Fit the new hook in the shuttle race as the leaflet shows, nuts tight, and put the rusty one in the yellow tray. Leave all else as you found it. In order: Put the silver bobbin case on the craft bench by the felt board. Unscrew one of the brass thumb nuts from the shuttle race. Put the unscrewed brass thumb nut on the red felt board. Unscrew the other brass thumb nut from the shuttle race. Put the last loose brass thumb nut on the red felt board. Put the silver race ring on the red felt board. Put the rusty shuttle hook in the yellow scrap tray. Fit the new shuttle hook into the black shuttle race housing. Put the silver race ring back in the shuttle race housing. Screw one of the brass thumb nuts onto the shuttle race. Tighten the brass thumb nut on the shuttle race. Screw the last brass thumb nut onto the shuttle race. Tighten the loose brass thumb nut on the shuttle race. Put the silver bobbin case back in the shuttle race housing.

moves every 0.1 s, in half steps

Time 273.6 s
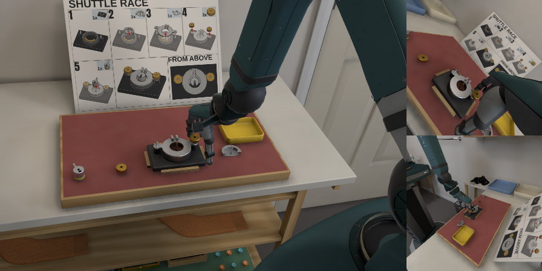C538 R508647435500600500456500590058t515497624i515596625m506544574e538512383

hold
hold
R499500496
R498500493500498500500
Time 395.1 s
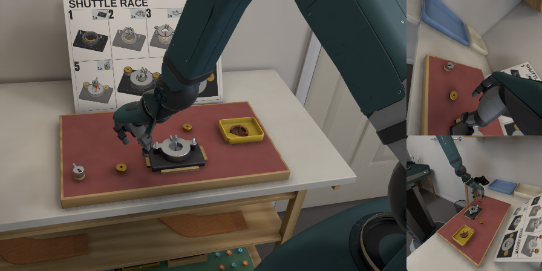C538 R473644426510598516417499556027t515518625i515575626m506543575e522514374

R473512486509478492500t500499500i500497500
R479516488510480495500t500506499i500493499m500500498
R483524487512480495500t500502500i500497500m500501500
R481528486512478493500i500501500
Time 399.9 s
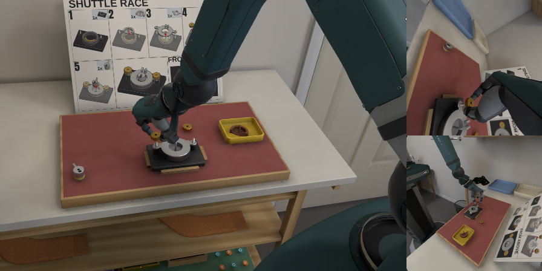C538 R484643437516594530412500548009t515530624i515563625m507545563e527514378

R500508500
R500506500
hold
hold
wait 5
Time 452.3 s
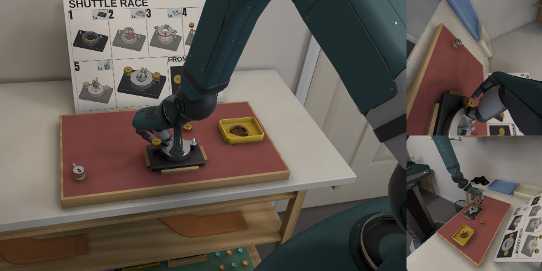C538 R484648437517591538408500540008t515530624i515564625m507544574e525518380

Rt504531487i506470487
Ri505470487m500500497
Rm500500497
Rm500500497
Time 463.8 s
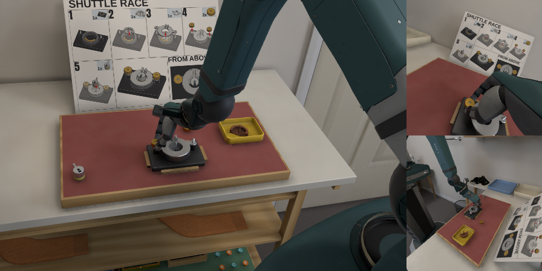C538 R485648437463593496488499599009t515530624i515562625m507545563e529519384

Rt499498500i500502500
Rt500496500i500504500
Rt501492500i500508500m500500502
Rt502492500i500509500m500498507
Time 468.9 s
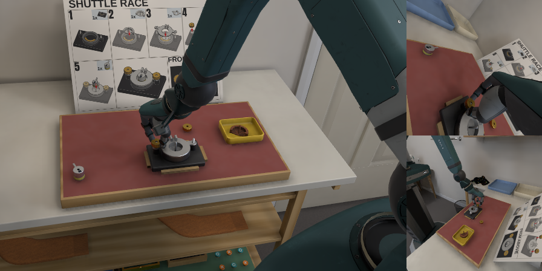C538 R484648437506600506434499575006t509532623i516562624m507545562e527518381

R501498502488526513500
R501498502491520510500
Rt515541477
R498500499499504502500
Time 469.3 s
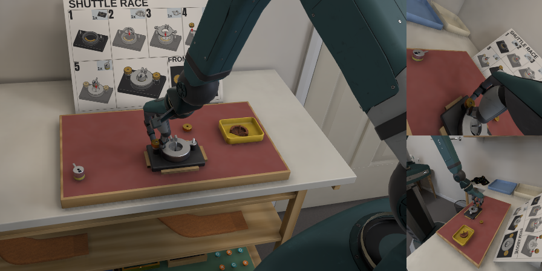C538 R484648437501600500442500582006t509533623i516562624m507545562e527518382

R498500499
Rt516541477
Rt511530487i504473488
Rt503509498i501492498
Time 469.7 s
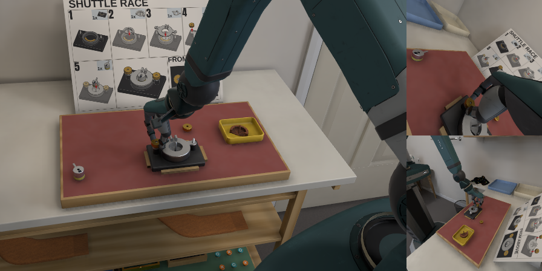C538 R485648437500600500442500582006t511532624i516562624m507545562e527518382

Rt499499500i500501500
Rt499497500i499503500
Rt500495499i500505500m500500501
Rt503490500i499510500m500499505
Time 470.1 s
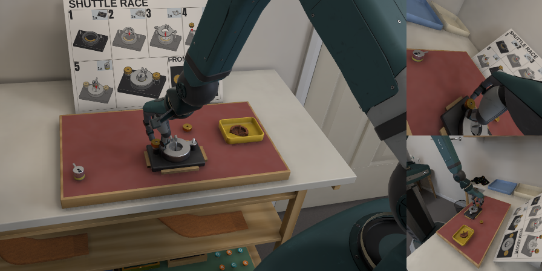C538 R484648437500600500442500582013t509527623i516567625m507545563e527518382

Rt505490500m500498507
Rt504495501i499503501m500498508
R500500500501498498500t503500501m499500506
R498500499506488493500i500498500m499501505
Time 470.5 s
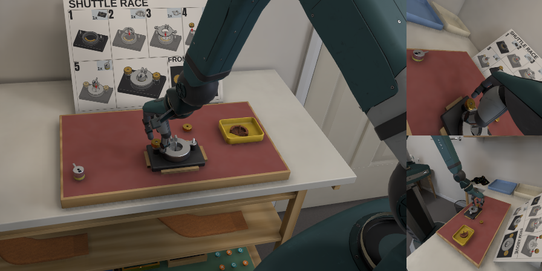C538 R484648437500600500442500581022t514520624i515572626m507542571e527518382

R499500498512474487500
R497500495518462480500
R497500495521458477500
R497502495525454478500
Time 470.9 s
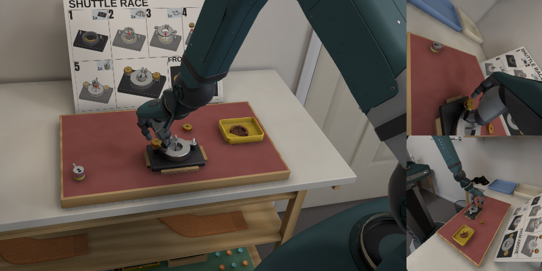C538 R484648437511598513425500566021t515522625i515572625m506543574e526518381

R498502493529456479500
R500502494528460483500
R500502494525468486500t500500499
R499502496515482492500
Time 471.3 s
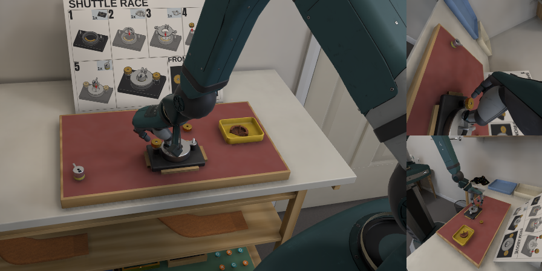C538 R484648437517592536409500542021t515522625i515572625m506543574e525518380

hold
hold
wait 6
R499490502t500498500i500502500
R499482504498502501500
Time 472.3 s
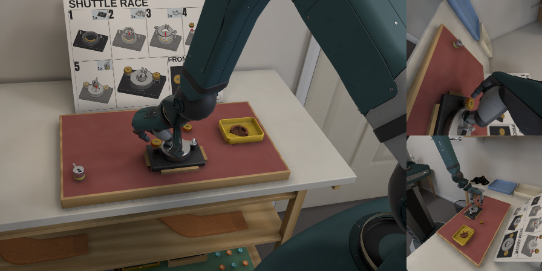C538 R484648436517591538408500540021t515522624i515572625m506543574e525518380

R499476504498504501500
R502478507498504501500
R513484520498508501500
R526492541498512501500
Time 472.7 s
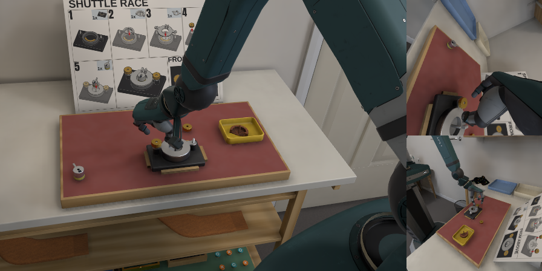C538 R485644438517592536410500543024t515520624i516574625m506544574e527515379

R539496559498516501500
R546498565498518501500
R544498563498518501500
R538498555498514501500
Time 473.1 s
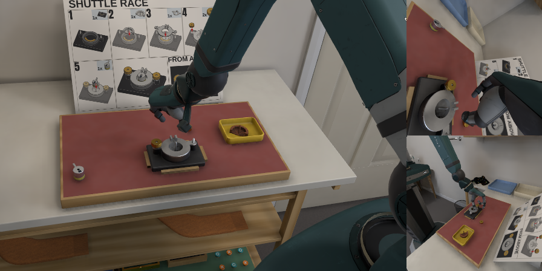C538 R493643450520593532415500553024t515520624i516574625m506544574e531517383

R529506544498512501500
R522514538499510502500
R522524538499510502500
R522526540498510501500
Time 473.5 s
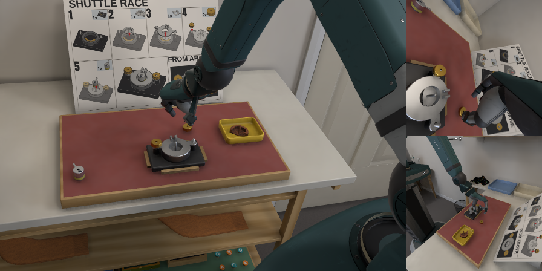C538 R497645457521593529419500559024t515520624i516574625m506544574e534520388

R521526535498510501500
R518522530499508502500
R511520518
R506520508500502500500
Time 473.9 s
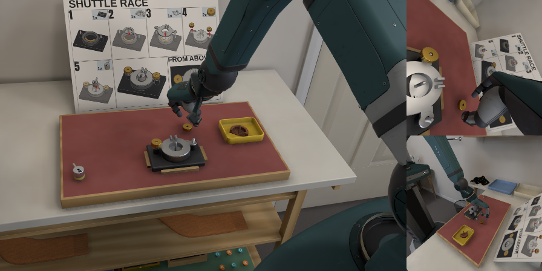C538 R501651464522594526423500564024t515520624i516574625m506544574e535526392

R501522502
R500524500
R500522500
R500518500
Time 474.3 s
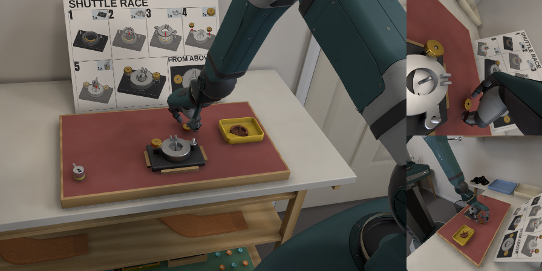C538 R501655465522594526423500564024t515520624i516574625m506544574e534529394

R501512498
hold
hold
R500500500t500504500i499496500
hold
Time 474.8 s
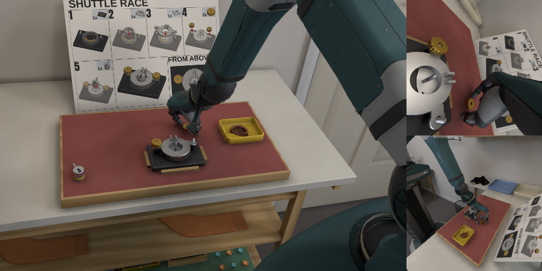C538 R501657465522594526423500564023t515521624i515573625m506544574e534530394

Ri500496500
Rt500503501i500495500
Rt500503501
Ri500495500
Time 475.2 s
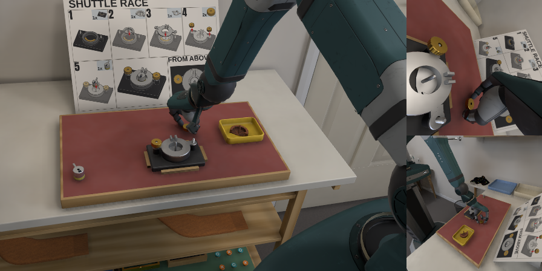C538 R501657465522594526423500564016t515525624i515568625m506544574e534530394

Rt500505500i500495500
Rt500506500i500495500
Rt500506500i500495500
Rt500501500i500499500
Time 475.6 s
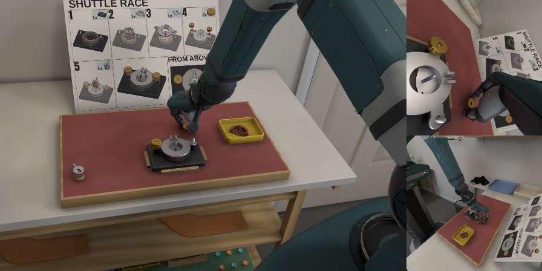C538 R501657465522594526423500564011t515528625i515564626m506544574e534530394

Rt501505498i501495498
Rt501509497i501491497m500500497
R500498500t502513496i502488496
R500494500t501509498i501493498
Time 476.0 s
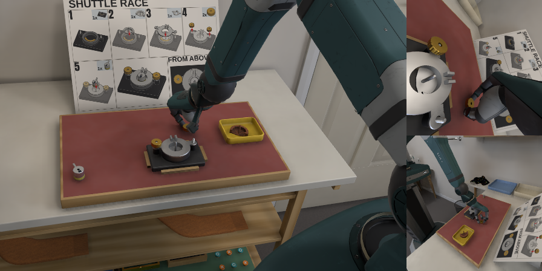C538 R501657465522594526423500564009t515529624i515563625m506544573e534530394

R499486498t501505499i501496499m500500497
R499480496m500500497
R502474494m500500497
R502472494i500495499m500500497
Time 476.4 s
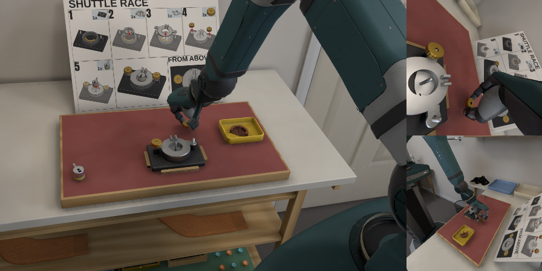C538 R501653464522594526423500564010t515529624i516563625m506544569e534527393

R502472494
R502476492
R503478484500498500500
R503480474502498501500
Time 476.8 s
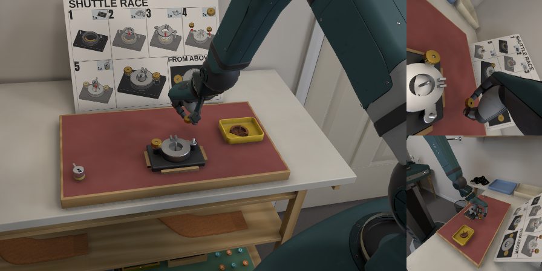C538 R502648462522594526423500564010t515529624i515564625m506544567e535523390

R504478464502496501500
R504478457502496501500
R503478459502496501500
R504482464502496501500
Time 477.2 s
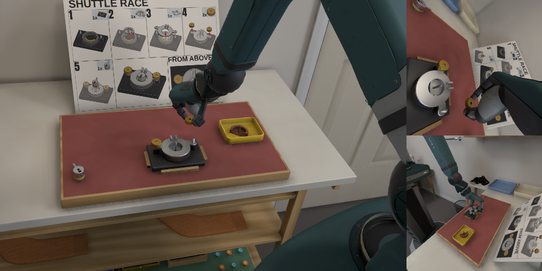C538 R503644454521593529422498562010t515529624i515563625m506544567e536516386

R506490471502498501500
R508498471502498501500
R509502469504498501500
R510504465
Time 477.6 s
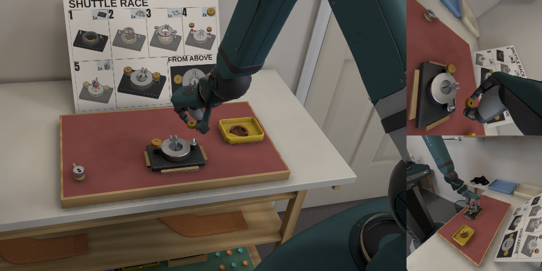C538 R504642448520593531421496561010t515529624i515563625m506544567e536513383

R509504467502498501500
R508502473502498501500
R505504483
R502506494
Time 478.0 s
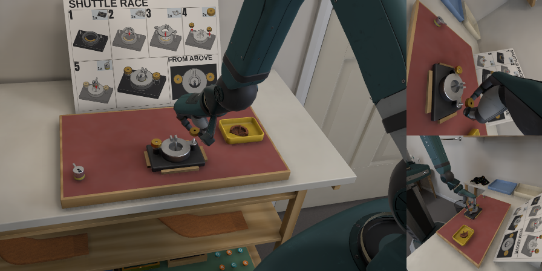C538 R506643442519593533420495560010t515529624i515563625m506544567e536512382

R500508500
R500508500
hold
R500502500
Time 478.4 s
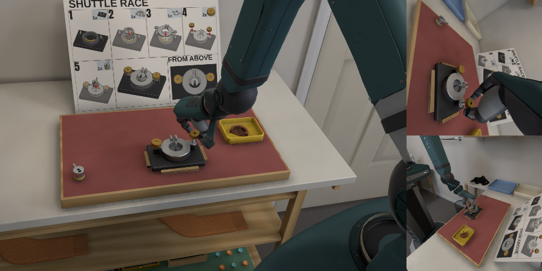C538 R506644442519593533420495560010t515529624i515563625m506544567e536513383

hold
hold
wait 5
R501502498
R501504498
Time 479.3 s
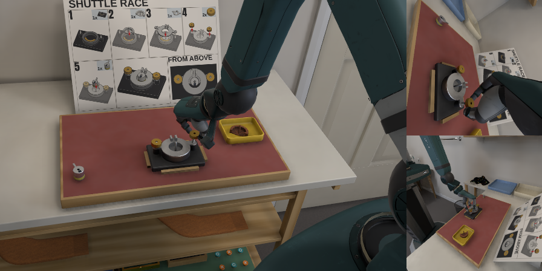C538 R506645442519593533420495560010t515529624i515563625m506544567e536514383

hold
R500502500
R500504500
hold
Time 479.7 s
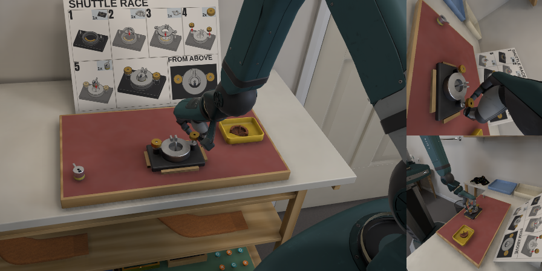C538 R506646442519593533420495560010t515529624i515564625m506544567e536514384

R500504500
R500504500t500505499
hold
hold
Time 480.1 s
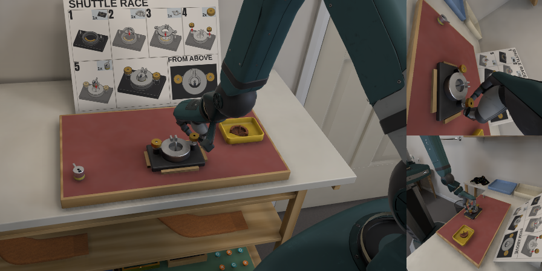C538 R506646442519593533420495560010t515529624i515563625m506544567e535515384

hold
hold
hold
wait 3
R500502500501498498500
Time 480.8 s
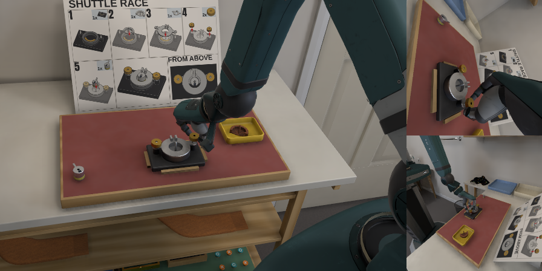C538 R506646442519593533420495560010t515529624i515563625m506544567e535515384

hold
R500504500
R500504500498500499500
R500506500498502499500
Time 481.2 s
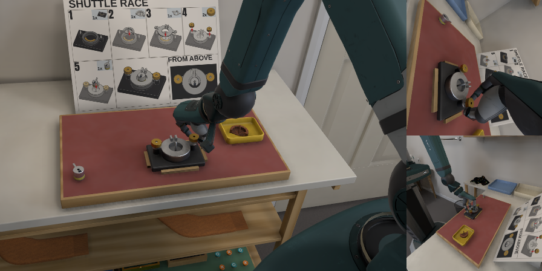C538 R506647442519592533419496559010t515529624i515564625m506544567e535515384

R500504500496504501500
R499502502493508504500
R501500502490514507500t500504499i501494498
R501500502486520511500
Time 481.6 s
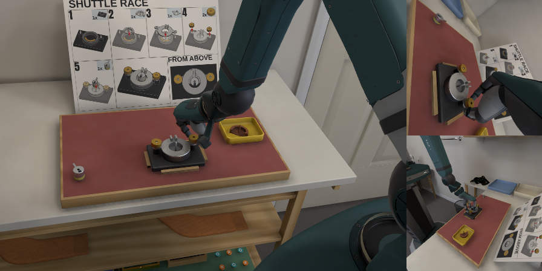C538 R505648442518595526424497565010t514529624i515563625m506544567e535515385

R501500502485524514500
R503498503485526514500
R503498503485526514500
R503500503485526515500
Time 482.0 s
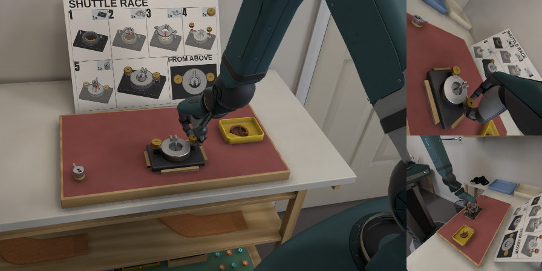C538 R505648442511599513437497578010t513529624i516563625m506544567e536515385

R503500503487528515500
R503500503489528518500
R504500501489526516500
R504500501491526516500
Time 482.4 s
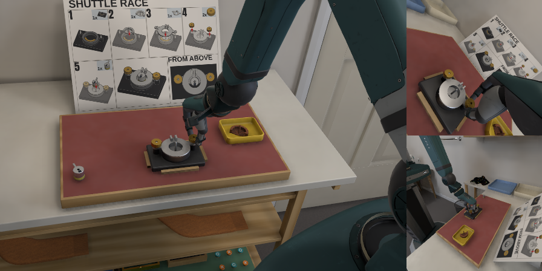C538 R506648443501600503453498588010t513529624i516563625m506544567e537515385

R504500501491526516500
R504500501491526516500t503505499i500495499
R504500501493526517500
R504500501494526519500
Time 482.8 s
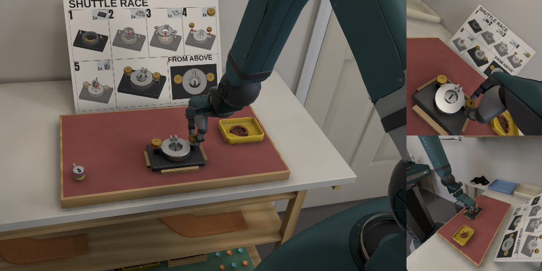C538 R506648443491600499468498595010t514529624i515563625m506544567e538515386

R504502501494526519500
R504502499494526519500
R504502499494526519500
R504502499496526522500t503506499i501494499m500500499
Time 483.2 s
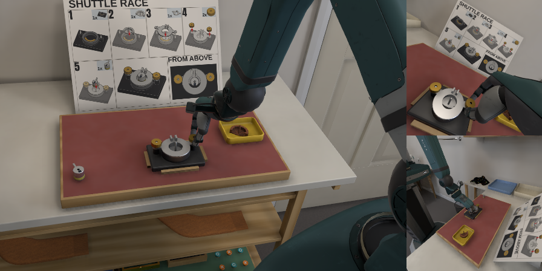C538 R506648443475597498489499599010t514529624i515563625m506544566e539515386

R504502499498526522500t503507498i501493498m500501498
R502502499499522518500t503508498i502491498
R502502499500516515500t502509498i501490497m500501498
R502500501500510508500t503510498i502489497
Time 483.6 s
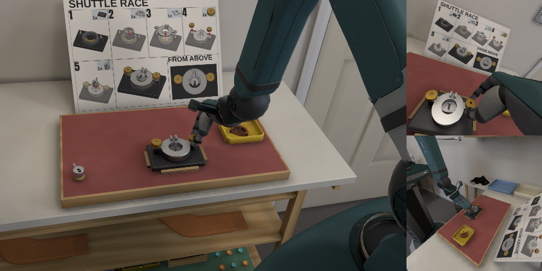C538 R506648442463593502504500600009t514530624i515563625m506545564e539517387

R500500500t503511497m500500498
Rt503509498i501490497
Rt503508498i501492498
Rt502506498i500493498
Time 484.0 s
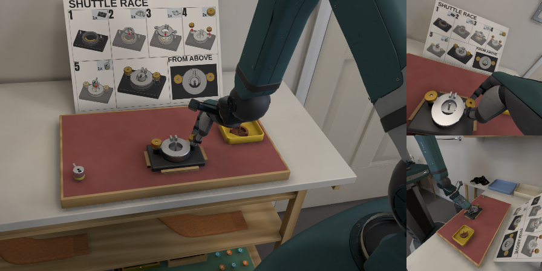C538 R506648443463593502504500600009t514530624i515563625m506545563e539517387

Rt501502500i501498500
Rt500499500i501501500m500500501
Rt500497500i501503500
Rt500495500i500505500
Rt501493500i500508500m500499505
Rt501495500i499506500m500500506
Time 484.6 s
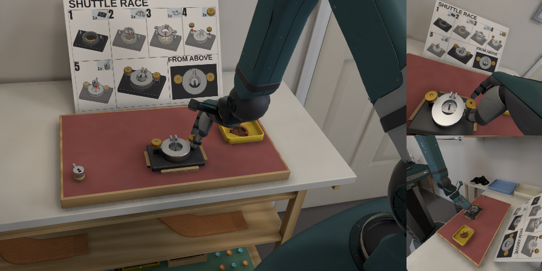C538 R506648443463593502504500600019t514523624i516570625m506544566e539517387

Ri499503500m500500506
R500500500501498498500m500500506
R498500501501488488500m500499504
R496498501500474477500m500499504
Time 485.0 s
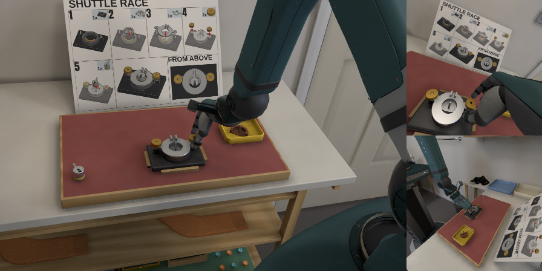C538 R506648443465594501501499600021t515522624i515572625m506544572e539516387

R493498502504458466500m500500502
R491498502507448460500
R492498500510444459500
R492498498513444462500
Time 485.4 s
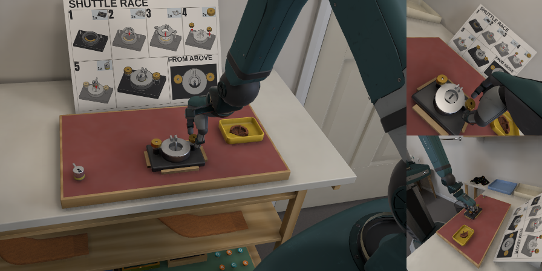C538 R506648443491600498468499595021t515522624i515572625m506543574e538515386

R495500496517444463500
R495500496520444466500
R493500494524444467500
R494500492528444469500
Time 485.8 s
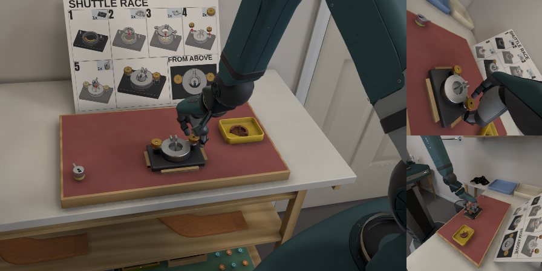C538 R505648442516597517430500571021t515522624i515572625m506543574e536515385

R496502493529452473500
R499502496525464480500
R499502498516480488500
R501502498506492495500
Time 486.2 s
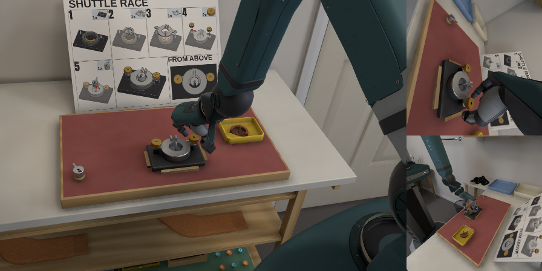C538 R505648442522591535416500554021t515522624i515572625m506543574e535516384

hold
R500500500500500500500
Rt500505500i500495500
hold
Ri500494500
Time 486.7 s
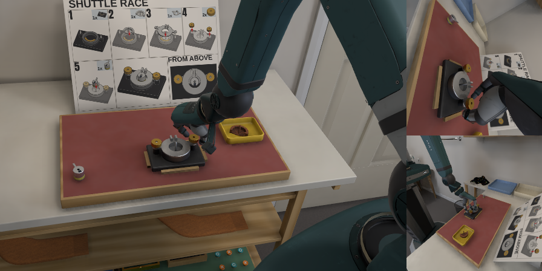C538 R505648442522591535416500554015t515526624i515568626m506543574e535516384

Rt500504500i500494500
Rt500503500i500494500
Rt500503500i500494500
Rt500504500i500499499
Rt500503499i501495498
Rt501508498i502489497m500500498
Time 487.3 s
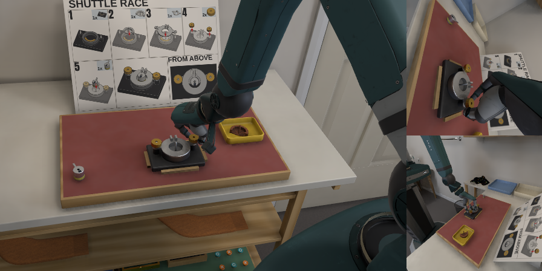C538 R505648442522591535416500554010t515529624i515563625m506544574e534516384

Rt501514496i502483495m500500497
R500500500499502502500t501514496i502483495m500500497
R502500501493508504500t501515496m500500497
R502498501487518509500i503484495m500500497
R503498503481526515500t502515496m500500497
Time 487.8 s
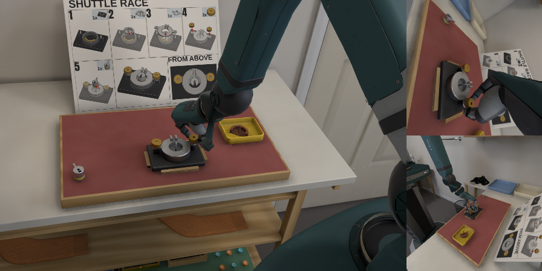C538 R505648442521593530419500558009t514530624i515562626m506544570e535515384

R503498505478534519500m500500497
R503498505479536521500
R503498503481536522500t504515496m500500497
R503498503484536520500
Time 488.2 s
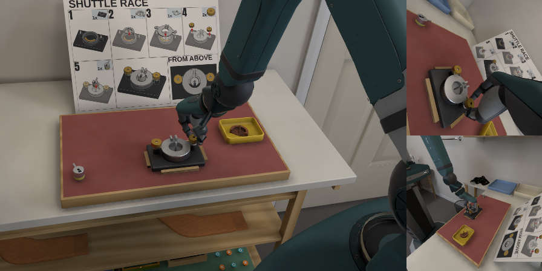C538 R505648443513598512435499576009t513530624i516562626m506544567e536515385

R503498503484536520500
R504500501485538523500m500500497
R504500501487538523500
R504500501489536524500
